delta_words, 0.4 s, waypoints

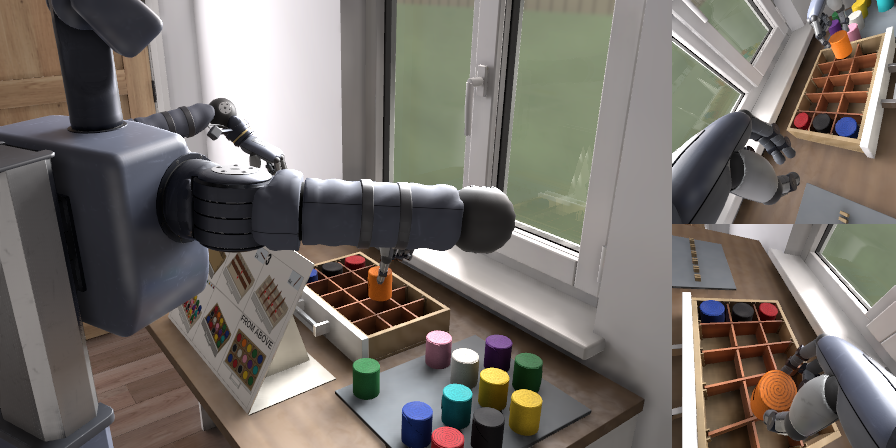R 88 598 1195, -26 97 4, 14 -1 99, 30, tips 15 16 125, 15 76 125, 6 45 63, -10 42 56, -22 42 51. L -170 510 1478, 9 100 -2, -97 9 22, 16, tips 15 -31 125, 24 -62 125, 7 -63 125, -10 -40 66, -21 -39 60. Camera 753, -1 38 93, 100 2 0

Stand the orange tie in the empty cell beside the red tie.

R left 8 down 2 away 164 cw 5 close 15t501513499i501488499r500500500l501500500 L right 0 tipaway 0 close 1t500500500i500500500m500499501r500500500l500500500
